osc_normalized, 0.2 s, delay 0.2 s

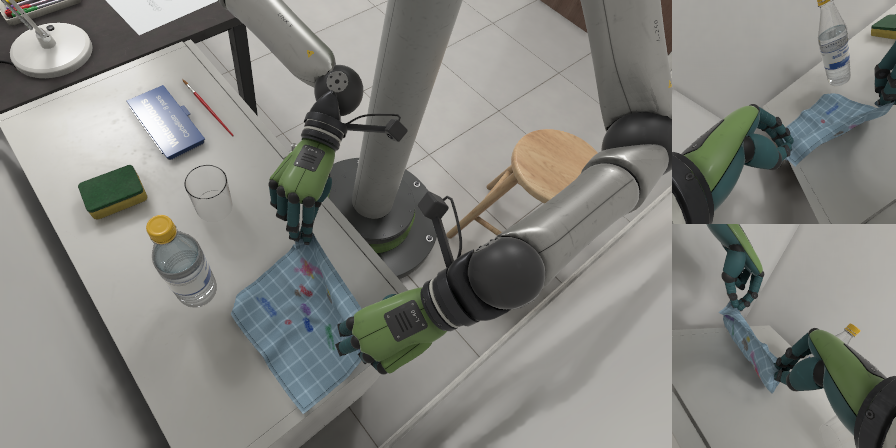R 540 219 87, 41 24 -88, 82 32 47, 0, tips 15 39 125, 24 48 125, 7 48 126, -10 43 56, -22 42 51. L 589 388 100, 6 -18 -98, -95 29 -11, 0, tips 16 -45 121, 23 -54 124, 6 -54 124, -10 -43 56, -22 -42 51. Camera 749 451 684, -38 -31 -87, -71 70 6

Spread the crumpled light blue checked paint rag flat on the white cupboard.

[-0.138, 0.010, -0.106, 0.011, 0.084, 0.016, 1.00, 0.000, 0.000, 0.000, 0.000, 0.000, 0.000, 0.000, 0.000, 0.000, 0.000, 0.000, 0.000, 0.000, 0.000, 0.000, -0.147, 0.012, -0.094, 0.064, 0.123, -0.003, 1.00, 0.000, 0.000, 0.000, 0.000, 0.000, 0.000, 0.000, 0.000, 0.000, 0.000, 0.000, 0.000, 0.000, 0.000, 0.000]
